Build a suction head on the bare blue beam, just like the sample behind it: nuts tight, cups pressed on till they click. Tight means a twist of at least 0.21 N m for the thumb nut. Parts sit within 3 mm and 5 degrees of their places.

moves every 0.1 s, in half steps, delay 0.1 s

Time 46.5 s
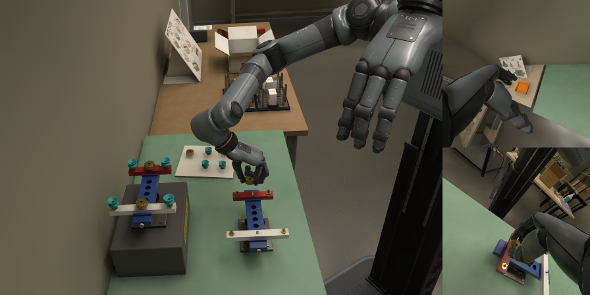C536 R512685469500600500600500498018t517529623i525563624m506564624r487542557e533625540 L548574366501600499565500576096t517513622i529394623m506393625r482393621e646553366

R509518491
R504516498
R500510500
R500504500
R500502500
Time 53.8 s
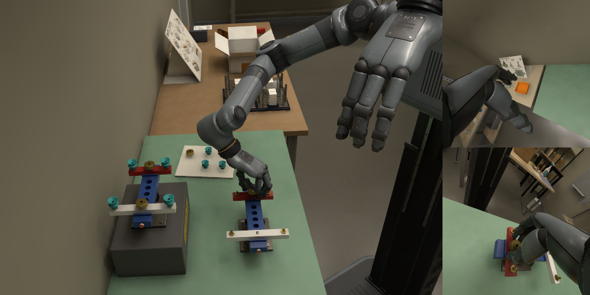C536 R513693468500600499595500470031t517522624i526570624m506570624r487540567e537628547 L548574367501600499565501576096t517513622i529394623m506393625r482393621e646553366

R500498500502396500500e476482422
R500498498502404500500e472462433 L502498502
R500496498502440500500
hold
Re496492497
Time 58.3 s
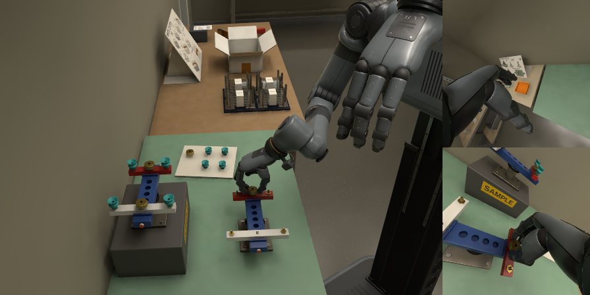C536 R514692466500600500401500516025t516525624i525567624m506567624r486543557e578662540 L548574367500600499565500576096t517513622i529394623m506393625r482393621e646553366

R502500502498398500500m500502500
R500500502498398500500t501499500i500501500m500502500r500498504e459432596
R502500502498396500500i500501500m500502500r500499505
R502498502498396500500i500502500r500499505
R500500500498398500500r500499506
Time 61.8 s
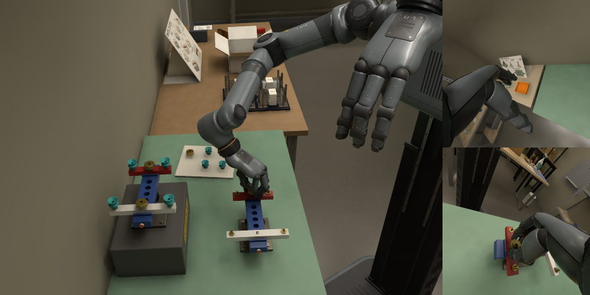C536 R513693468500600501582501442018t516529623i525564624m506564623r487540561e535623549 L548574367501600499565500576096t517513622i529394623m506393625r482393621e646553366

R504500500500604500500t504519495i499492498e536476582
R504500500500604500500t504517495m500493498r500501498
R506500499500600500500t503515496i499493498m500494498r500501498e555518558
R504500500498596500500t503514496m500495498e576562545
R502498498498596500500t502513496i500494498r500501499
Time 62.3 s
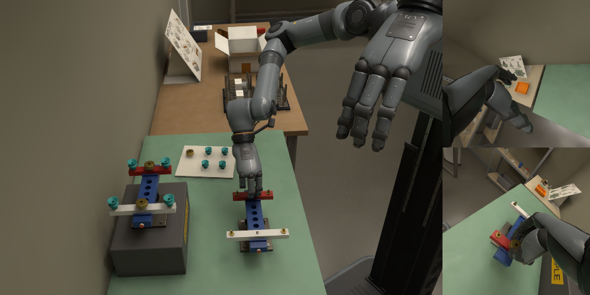C536 R513693468500600502500502400019t516529623i525564624m506564624r487541558e546621568 L548574367501600499565500576096t517513622i529394623m506393625r482393621e646553366

R502498498498600500500e585592504
R502498498500604502500r500501499
R500496498500608502500t503514496
R498496498500608502500t503515496i499492498m500494498
R498496498500608502500t503516496m500493498
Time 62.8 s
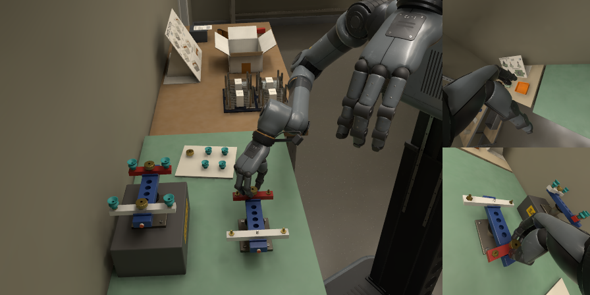C536 R514693467501600500419501442019t517529623i525565624m506564623r486543556e568646567 L548574367501600499565500576096t517513622i529394623m506393625r482393621e646553366

R498498498502608500500t502517495i499491498m500493498e536564401
R498498498502608500500
R498498498502606500500
R500498498502578502500t502516496i499492498m500494498
R500498500502538502500t503515496i499493498m500495498
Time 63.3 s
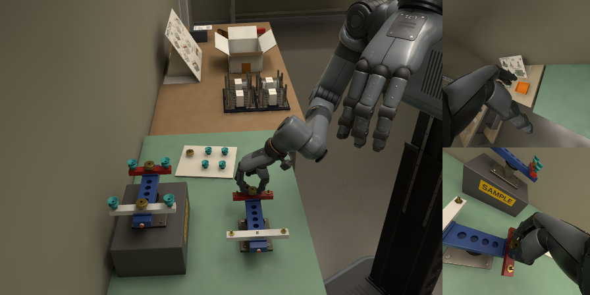C536 R514693466501600499406501534019t516528623i525564624m506564624r486543556e579662540 L548574367501600499565500576096t517513622i529394623m506393625r482393621e646553366

R500498500t503514496
Rt503513497i499494498
Rt502512497m500496498
R500498498500498500500t501506498i500497499m500498499
R500496498500496500500t499500500i500500501m500501500
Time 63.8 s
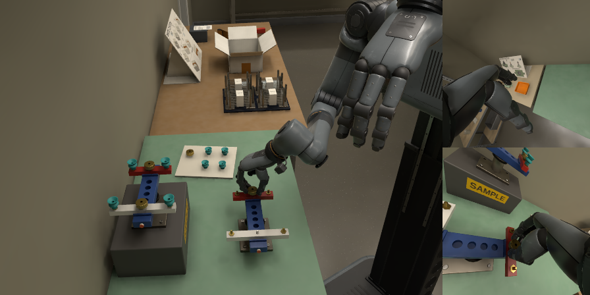C536 R514693466500600500409500542019t517528624i525564624m506564624r486543556e579663534 L548574367500600499565500576096t517513622i529394623m506393625r482393621e646553366

R502496498500488500500t500499500i500501500
R502498498500476500500t500499500i500501500m500502500
R500500500500452500500t500498500i500502500m500502500e487486558
R500500502500422500500t500497500i500503500m500503500
R502500502500404500500t500496500i500504500m500503500
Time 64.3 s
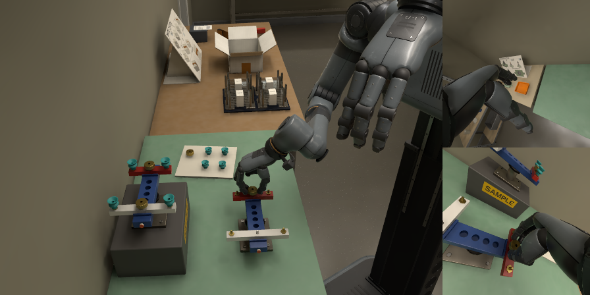C536 R514692466500600500401500515025t517526624i525567625m506567624r486543556e578662541 L548574366500600499565500576096t517513622i529394623m506393625r482393621e646553366

R502500504498396500500m500502500e469444605
R500498504498396500500t500499500r500499504
R502500502498396500500m500501500r500498506
R502500500498396498500r500497507
R500500500498396498500r500499506
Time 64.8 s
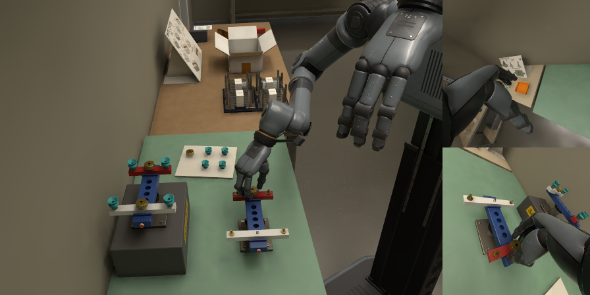C536 R514693467500600501432501427030t517523624i526570625m506570624r487541561e568647566 L548573367500600499565501576096t517513622i529394623m506393625r482393621e646553366

R498500500498400498500r500500504
R498500502498404498500r500501503
R497500504498406500500r500500502
R497498504498404500500e448474458
R498498500500402498500
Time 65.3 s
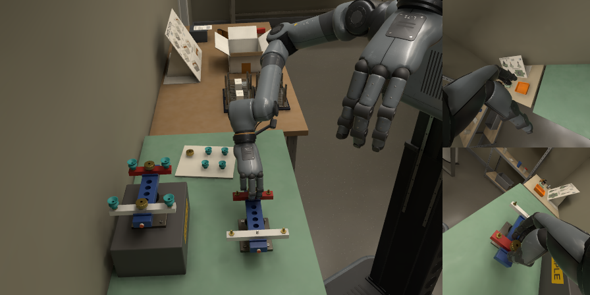C536 R514693468499600501516501401031t517523624i526570625m506570624r487540567e547623569 L548574367500600499565501576096t517513622i529394623m506393625r482393621e646553366

R500498498500400498500
R500498500500396498500
R500498500500396498500
R498498500500396498500
R500500500502396500500
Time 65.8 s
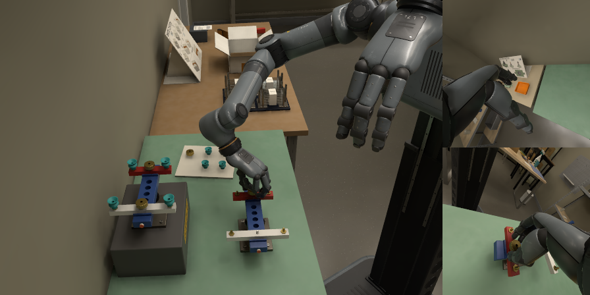C536 R513693468499600499590500456031t517523624i526570625m506570624r487540567e536625551 L548574367501600499565501576096t517513622i529394623m506393625r482393621e646553366

R500500500502396500500
R500498500502396500500
R500498500502412500500e481480440
R500498500502452500500
R498498500
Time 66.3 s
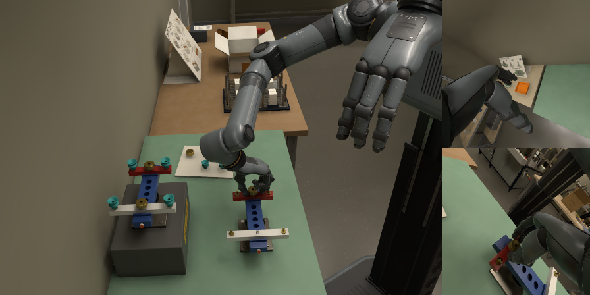C536 R513693468500600500592500540031t517523624i526570625m506570624r487540567e530623531 L548574366501600499565500576096t517513622i529394623m506393625r482393621e646553366

R500500500500498500500
hold
hold
Rt500505500i500495500m500496500
hold
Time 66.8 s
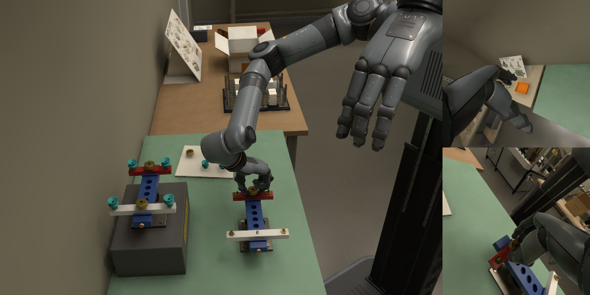C536 R513692468500600500591500542030t517523624i526570625m506570624r487540567e530622529 L548573367500600499565500576096t517513622i529394623m506393625r482393621e646553366

R500500502500502500500t500505500i500495500m500496500
R502500502500504500500t500499500i500496500m500496501
R502500502500504500500t501504499i500499500m500499500
R502498502500510500500t501512497i500496498m500497498r500500498
R502500502502546500500t502519495i499493498m500495497r500500497
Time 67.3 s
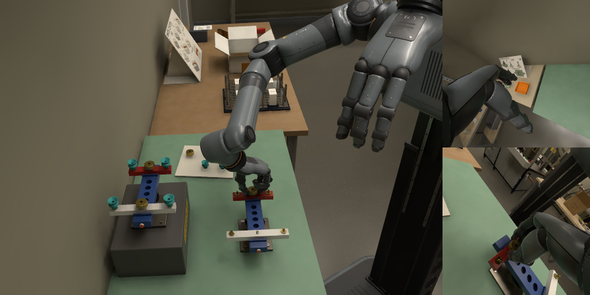C536 R513692468500600500592500539023t517525624i525564625m506565625r487540567e530622530 L548574367501600499565500576096t517513622i529394623m506393625r482393621e646553366

R502500502502586500500t502520494i499492497m500494497
R502498502500604500500t503521494i499492498m500494498r500500497
R502498504500606500500t503520494r500500497e520498584
R504498501500606500500i499491497m500493498r500500497
R504500500500606500500r500500497
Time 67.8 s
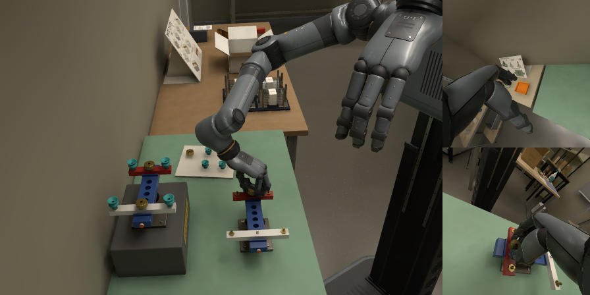C536 R513693468500600501592501460019t515528623i525563624m506564623r487540562e533623544 L548574367501600499565500576096t517513622i529394623m506393625r482393621e646553366

R504498500500606498500t505518495m500493498r500500497
R502498500500606500500t505517495i499492498m500494498
R502500500500602500500t505516496r500501498
R504500500498596500500t504515496i499493498m500495498e548504559
R504498500498592500500r500501499
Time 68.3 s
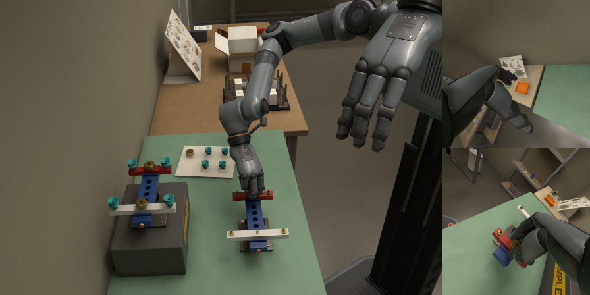C536 R513693468500600502519502402019t516528623i525564624m506564624r487541558e543620566 L548574367501600499565500576096t517513622i529394623m506393625r482393621e646553366

R504498500498590500500t503514497r500501499e562552531
R504498498500590500500r500501499
R502496498500598502500r500501499
R500496498500606502500t504513497r500501499
R500496498500608502500t504512497i499493498m500496499
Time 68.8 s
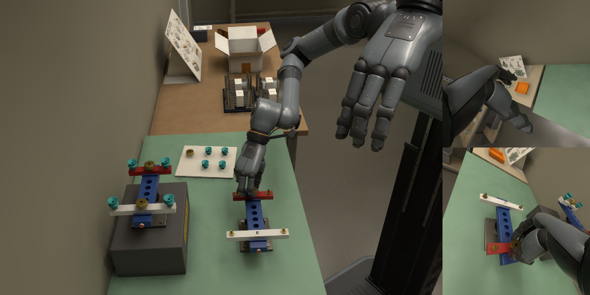C536 R514693467501600501437501423019t516528624i525564624m506564624r486542557e559636571 L548574367501600499565500576096t517513622i529394623m506393625r482393621e646553366

R498496500500608502500
R498498498500608502500t502511497i499493498
R498498498502608500500
R500496498502608500500i499494498m500497499e522546382
R500498498502590502500t502511497
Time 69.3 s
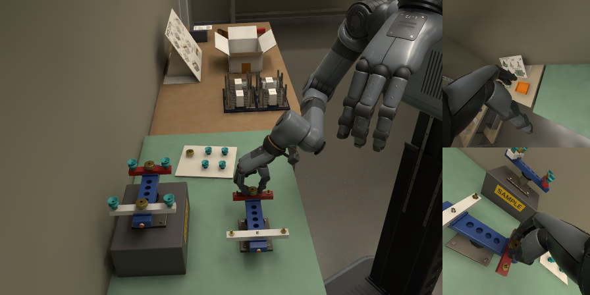C536 R514693467501600499401501512020t517528624i525564624m506564624r486543556e575659549 L548573367501600499565500576096t517513622i529394623m506393625r482393621e646553366

R500498498502550502500
R502496500
Rt503512497i499493498m500495498
Rt502510497i499493498m500496498
Rt501506499i500496499m500498499
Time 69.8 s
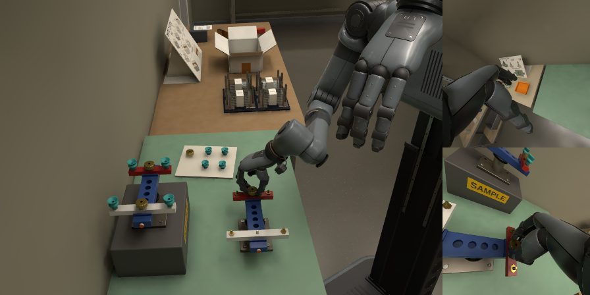C536 R514693466500600500409500542019t517528623i525564624m506565624r486543556e577662536 L548574367501600499565500576096t517513622i529394623m506393625r482393621e646553366

R502496498500498500500t500501500i500499500m500499500
R502496498500492500500t500499500i500501500m500501500
R502498500500480500500t500499500i500502500m500501500
R502498500500460500500t500498500i500502500m500502500
R500498500500430500500t500497500i500502500m500502500e484476581
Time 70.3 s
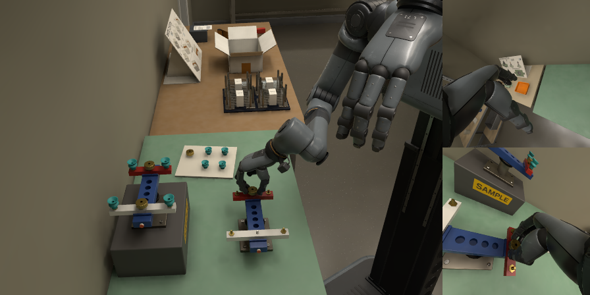C536 R514693466500600500405500532023t517527624i525567625m506567624r486543556e576662538 L548574367500600499565500576096t517513622i529394623m506393625r482393621e646553366

R500500502498406500500t500497500i500503500m500503500
R502500504498398500500t500497500r500500501
R502498502498396500500r500499505e462430597
R500500500498396500500i500501500r500497506
R500500500498396500500r500498507
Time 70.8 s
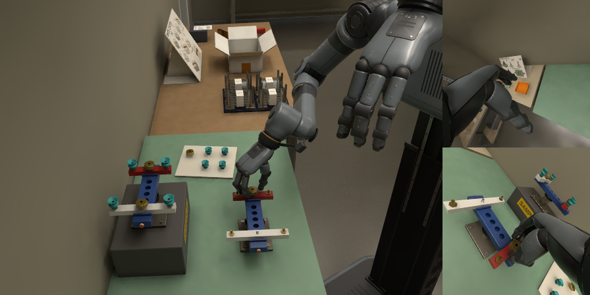C536 R514693467500600501416501446030t517523624i526570625m506570624r487542559e570650562 L548573367500600499565501576096t517513622i529394623m506393625r482393621e646553366

R500500500498396500500r500499505
R500500502498400498500r500500504
R499500504498406498500
R497500504498410498500
R496500502498410498500r500500501e447464462
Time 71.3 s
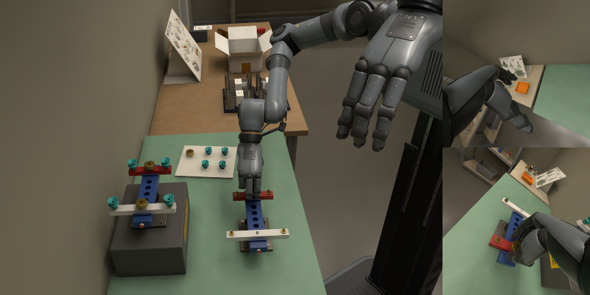C536 R514693467499600501492501400031t517523624i526570625m506570624r487540566e550624571 L548574367500600499565501576096t517513622i529394623m506393625r482393621e646553366

R496496500498406500500
R498496498498402498500
R498498500500400498500
R500498500500396498500
R500498500500396500500
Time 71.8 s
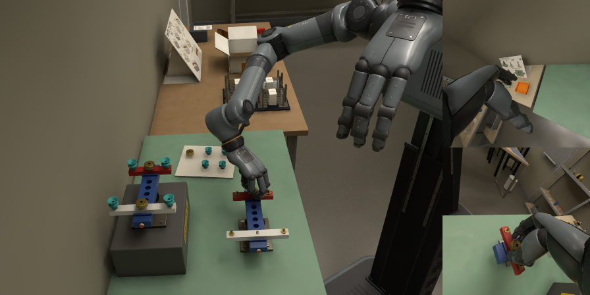C536 R513693468499600500573500432031t517523624i526570625m506570624r487540567e538622557 L548574367500600499565501576096t517513622i529394623m506393625r482393621e646553366

R498498500502396500500
R498498500502396500500
R500498498502396500500
R500500498502398502500
R498498500502430502500
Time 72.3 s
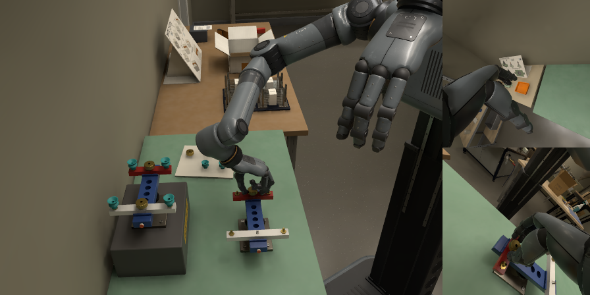C536 R513693468500600499598500522031t517523624i526570625m506570624r487540567e531623535 L548574367501600499565500576096t517513622i529394623m506393625r482393621e646553366

R500498502502472500500m500501500
R500500502
hold
hold
hold
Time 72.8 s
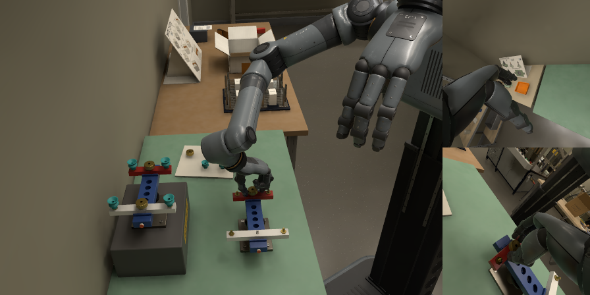C536 R513693468500600500590500543031t517523624i526570625m506571624r487540567e530623529 L548573367500600499565500576096t517513622i529394623m506393625r482393621e646553366

Rt500505500i500495500m500496500
R502498500500502500500
Rt500505500i500495500m500496500
R500500502500502500500t500500499i500496500m500496500
R502500502500504500500t500504499i500499500m500499500
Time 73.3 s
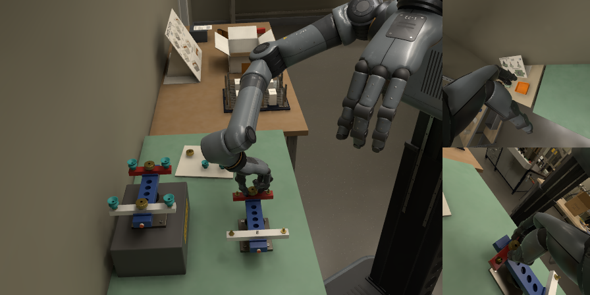C536 R513692468500600500591500542024t516525624i525565625m506567624r487540567e530623529 L548574367501600499565500576096t517513622i529394623m506393625r482393621e646553366

R502500500500512500500t501512497i500496498m500497498r500500498
R502500500500548500500t502520495i499492497m500494497r500500497e501498528
R502500502500584500500t502522494i499491497m500493497
R502500504500602500500t503523493i499490497m500493497r500500497
R504498501500606500500m500492497r500500497
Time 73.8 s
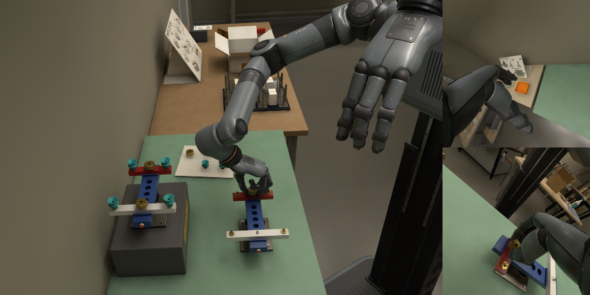C536 R513693468500600500600500499019t515528623i525563624m506564623r487540564e531623535 L548574366501600499565500576096t517513622i529394623m506393625r482393621e646553366

R504498501500608498500i499490497e527494589
R504500500500606498500r500500497
R504500500500606500500t505520494m500492498
R502500500500606500500i499491498m500493498r500500497
R502500500500600500500t505518495i499492498r500501497
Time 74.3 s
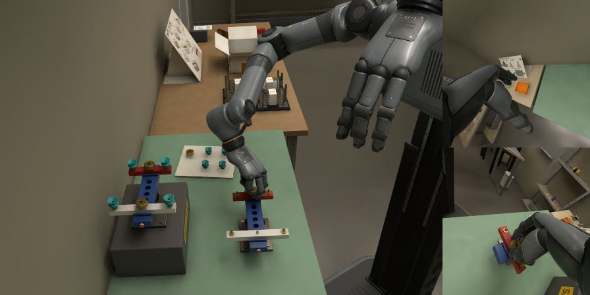C536 R513693468500600501553501415019t515528623i525563624m506564623r487540560e539622558 L548574367501600499565500576096t517513622i529394623m506393625r482393621e646553366

R502500500500596500500t505517496e547508557
R504500500498592500500t504515496m500494498e558534545
R504498498498592500500t504514496i499492498r500501499
R502498498498596500500
R502498498498602502500t504513496i499493498m500495498r500501499
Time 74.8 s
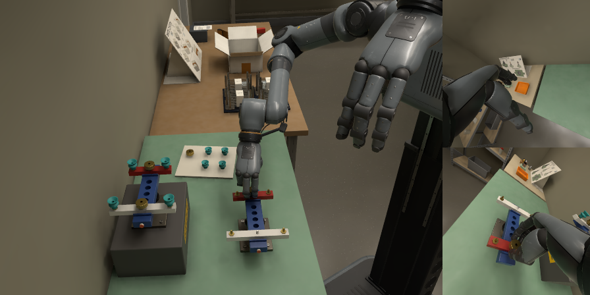C536 R513693467501600501468501405019t516528623i525564625m506565624r487542557e552626572 L548574367501600499565500576096t517513622i529394623m506393625r482393621e646553366

R500498498500606502500t503513497
R500496498500608502500
R498498498502608502500
R498498498502608500500
R500498500502608500500e529560394
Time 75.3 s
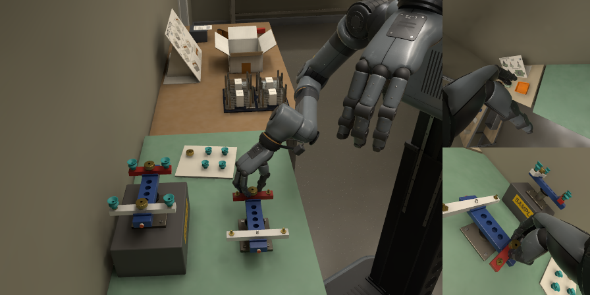C536 R514693467501600500403501474020t517528624i525564625m506564624r486542556e571652560 L548574367501600499565500576096t517513622i529394623m506393625r482393621e646553366

R500498500502606500500
R500498498502586502500
R502496498502544502500
R502496500502514500500
Rt502512497
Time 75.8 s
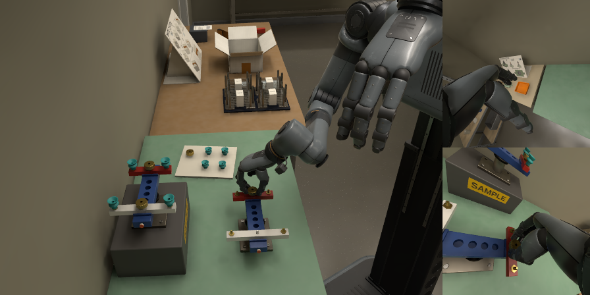C536 R514693466500600500409500542020t517528624i525564625m506565624r486542556e577663536 L548574366501600499565500576096t517513622i529394623m506393625r482393621e646553366

hold
R502498500500498500500t501507498i500496499m500497499
Rt500501500i500499500m500499500
R502496500500490500500t500499500i500501500m500501500
R502498500500478500500t500498500i500501500m500502500
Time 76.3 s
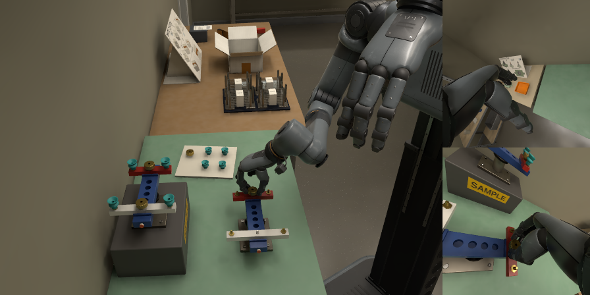C536 R514693466500600500409500541021t517527624i525565625m506566624r486542556e577663536 L548574367501600499565500576096t517513622i529394623m506393625r482393621e646553366

R502498500500458502500t500498500i500502500m500502500
R500498500498428502500t500497500i500502500m500502500e482472583
R500500502498404500500t500497500i500503500m500503500
R502500504500396500500i500503500m500502500r500499502
R502498502498396500500r500499505e461430595
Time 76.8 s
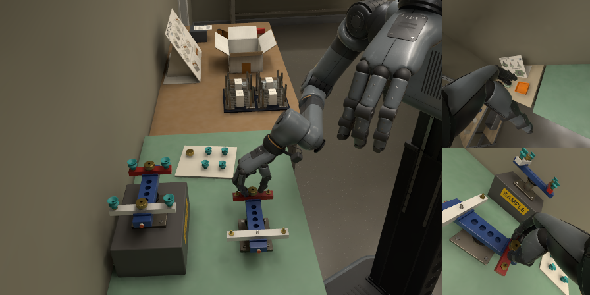C536 R514693467500600501402500481028t517524624i525569625m506569624r486542556e574657552 L548574367500600499565500576096t517513622i529394623m506393625r482393621e646553366

R502500500498396500500r500499505
R500500500498396500500r500499505
R500498500498398498500r500499505
R500500500498400498500r500499505
R498500502498406498500
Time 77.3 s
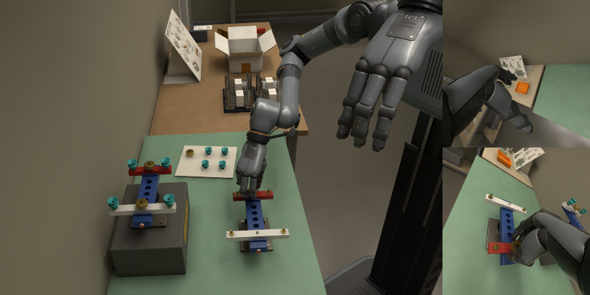C536 R514693467500600501460501408030t517523624i526570625m506570624r487540564e558635571 L548574367500600499565501576096t517513622i529394623m506393625r482393621e646553366

R496500502498408498500m500501501
R496498502498408498500r500500501e449468462
R498496500498408498500
R500496500498402498500
R498498500500398500500
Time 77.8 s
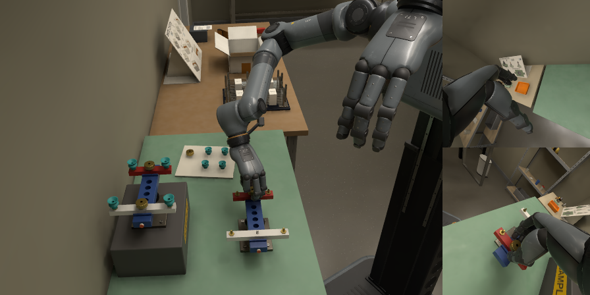C536 R514693468499600500544501410031t517523624i526570625m506571625r487540567e542620565 L548574367500600499565501576096t517513622i529394623m506393625r482393621e646553366

R498500498500396500500
R498498498500396498500
R500498500502396498500
R500498500502396500500
R500498500502396502500
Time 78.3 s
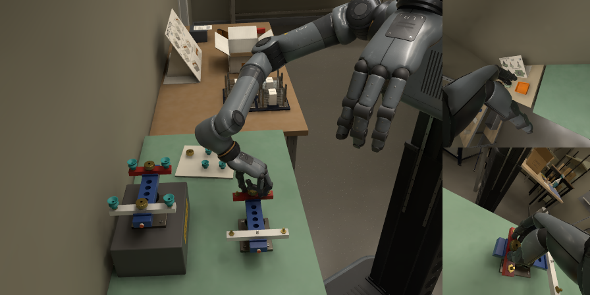C536 R513693468500600499599500486031t517523624i526570625m506571625r487540567e533624543 L548574367501600499565500576096t517513622i529394623m506393625r482393621e646553366

R500498498500402502500e484490432
R500498498502436500500
R500500500502474500500m500501500
hold
hold
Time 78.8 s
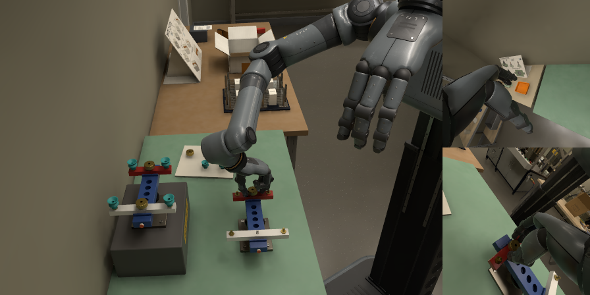C536 R513693468500600500590500543031t517523624i526570625m506571625r487540567e530622529 L548574366500600499565500576096t517513622i529394623m506393625r482393621e646553366

Rt500503500i500496500m500497500
R500498500500502500500t500506500i499494500m500494500
R502498500500504500500i499494500
Rt500501500i500498500m500499500
R502500502500502500500t501507498i500497499m500498499r500500499
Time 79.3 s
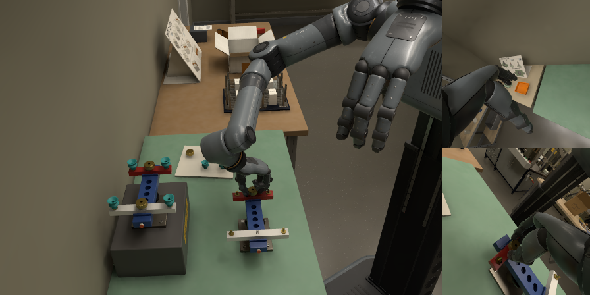C536 R513693468500600500591500541023t517525624i525565625m506566625r487540567e530622530 L548574367501600499565500576096t517513622i529394623m506393625r482393621e646553366

R502500502500512500500t501514496i500494498m500496498r500500497
R502500502502548500500t502518495i499492497m500493497
R502500502502584500500t502518495r500500497
R502500502500602500500t503519495i499491498m500494498r500500497
R502498502500606500500t503519495m500493498r500500497e520498584
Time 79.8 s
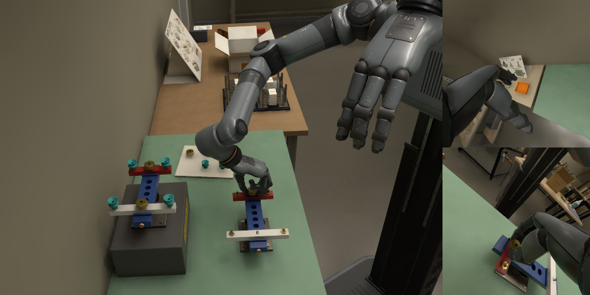C536 R513693468500600501600500499020t516527623i525564624m506564624r487540563e531623535 L548574366501600499565500576096t517513622i529394623m506393625r482393621e646553366

R502498502500608498500i499490497r500500497
R502500502500608498500r500500497
R504500500500606500500t503516496i499492498m500494498
R502500500500606500500t503515496m500495498r500501498
R502500502500602500500t503514497i499493498r500501498
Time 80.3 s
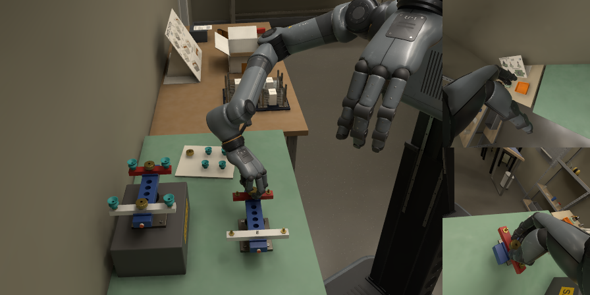C536 R513693468500600501554501416020t515527623i525564625m506564624r487540559e539622558 L548574367501600499565500576096t517513622i529394623m506393625r482393621e646553366

R502500502500596500500t503512497m500496498e548504559
R502500500498592500500r500501499
R502498498498594500500t503511497i499493498e564556530
R502498498498596500500r500501499
R502496500500602502500t503512497r500501499
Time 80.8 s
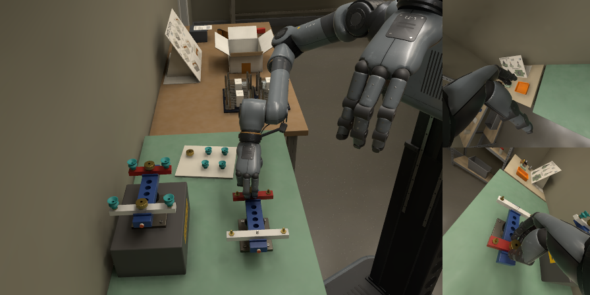C536 R514693467501600501468501405020t516527623i525564625m506564624r487542557e552627571 L548574367501600499565500576096t517513622i529394623m506393625r482393621e646553366

R500496500500606502500
R500496500500608502500t503513497i499492498m500494498
R498496500500608502500
R498498500502608502500i499491497
R498498500502608500500
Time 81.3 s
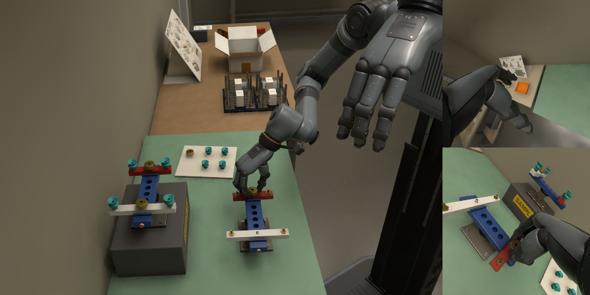C536 R514693467501600500404501474020t517527623i525565625m506564624r486543556e571652560 L548574367501600499565500576096t517513622i529394623m506393625r482393621e646553366

R500498500502608500500e522544384
R502496498502588500500
R502496498502544502500
R502496500502512502500
hold
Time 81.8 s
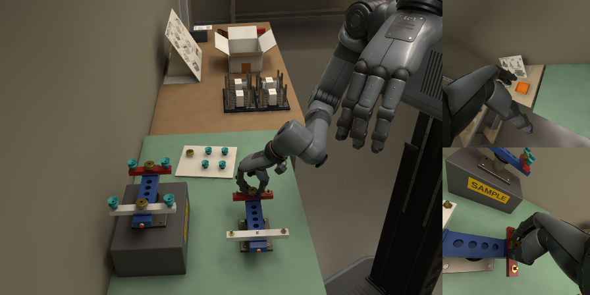C536 R514693466500600500409500542020t517528624i525564625m506564624r486543556e577663536 L548574366501600499565500576096t517513622i529394623m506393625r482393621e646553366

R502498500500502500500
hold
hold
R502496500500498500500t501507498i500496499m500497499
R502496500500494500500t500501500i500499500m500499500
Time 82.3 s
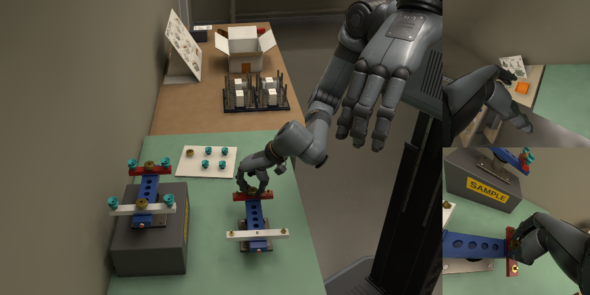C536 R514693466500600500409500542020t517528624i525564625m506564624r486543556e577663535 L548574367501600499565500576096t517513622i529394623m506393625r482393621e646553366

R502496500500484500500t500499500i500501500m500501500
R502498500500468500500t500498500i500501500m500502500
R502498500500438500500t500498500i500502500m500502500
R502498502498408500500t500497500i500502500m500502500e477462604
R502500502498394500500t500497500i500503500m500503500
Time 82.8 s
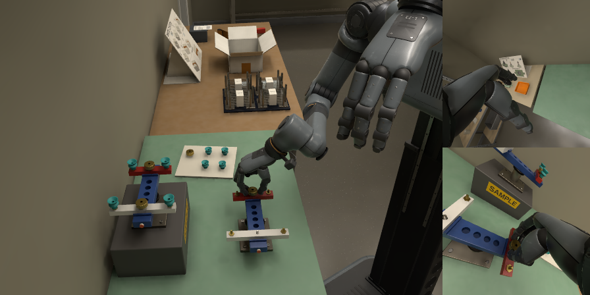C536 R514693466500600501400500507025t517525624i525567625m506567625r486543556e576661544 L548574366500600499565500576096t517513622i529394623m506393625r482393621e646553366

R500500502498394500500
R500500502498394500500i500502500r500499503e450418589
R502500500498392500500r500498506
R502500500498394500500r500498508
R500500500498398498500r500499506
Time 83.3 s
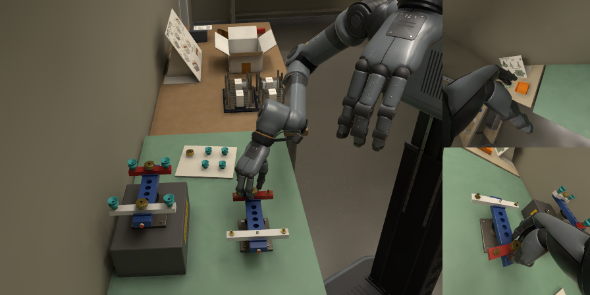C536 R514693467500600501441501420031t517523624i526570625m506570624r487541560e564641569 L548573367500600499565501576096t517513622i529394623m506393625r482393621e646553366

R498500502498402498500r500500504
R497498504498410498500r500500503e433428482
R497498504498410498500
R498498502498406498500
R498498498498402498500
